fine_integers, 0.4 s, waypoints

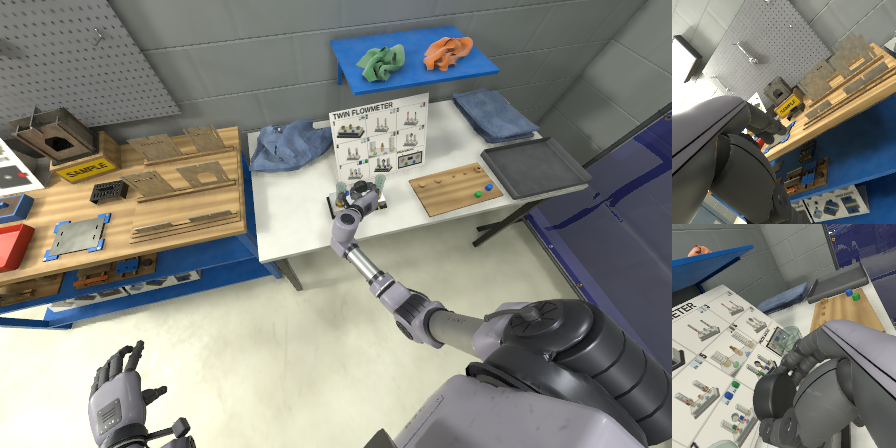R 549 -434 936, 79 -41 -46, -44 -90 5, 42, tips 16 18 124, 23 76 125, 5 75 125, -12 43 56, -28 40 50. L 433 322 1016, 48 6 -88, -88 8 -47, 96, tips 15 12 123, 26 -105 124, 5 -106 125, -16 -106 122, -40 -102 103. Base. Head -39 62. Camera 210 -40 1614, 36 -29 -88, -63 -78 0
54890,-43377,93624,24187,-5217,14439,4243,1587,1826,12419,2313,7625,12544,500,7513,12507,-1176,4263,5565,-2777,4024,5038,43326,32166,101634,-18498,19751,-4049,9600,1504,1199,12309,2592,-10543,12443,500,-10620,12530,-1612,-10633,12168,-3972,-10203,10318,0,0,0,-6791,10837

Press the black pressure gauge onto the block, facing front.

54890,-43406,93314,24200,-5212,14423,2754,1830,4344,11809,2222,6311,12317,500,6255,12203,-1160,4226,5598,-2736,3951,5088,43336,32156,101649,-18498,19752,-4050,9600,1500,1197,12309,2592,-10542,12444,500,-10619,12530,-1612,-10633,12168,-3972,-10202,10318,3,-22,-2,-6786,10835
